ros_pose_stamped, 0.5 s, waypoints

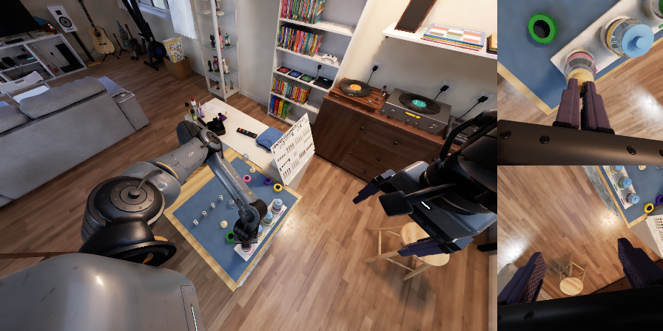R 461 47 1424, 0 0 -100, 0 100 0, 94. L 248 217 922, 0 0 -100, 92 -40 0, 10. Base. Camera 191 66 1737, 25 53 -81, 91 -42 0
right_pose: {position: {x: 0.4608, y: 0.0472, z: 1.4244}, orientation: {x: 0.000, y: 1.000, z: 0.000, w: 0.000}}
right_gripper: {position: 0.0940}
left_pose: {position: {x: 0.2478, y: 0.2171, z: 0.9218}, orientation: {x: -0.837, y: -0.547, z: 0.000, w: 0.002}}
left_gripper: {position: 0.0096}
base: {forward: 0.0000, left: 0.0000, turn_left: 0.000}

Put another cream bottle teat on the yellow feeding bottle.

right_pose: {position: {x: 0.4607, y: 0.0472, z: 1.4249}, orientation: {x: 0.000, y: 1.000, z: 0.000, w: 0.000}}
left_pose: {position: {x: 0.2473, y: 0.2173, z: 0.9216}, orientation: {x: -0.837, y: -0.547, z: -0.004, w: 0.001}}
left_gripper: {position: 0.0376}
base: {forward: 0.0003, left: 0.0002, turn_left: 0.000}
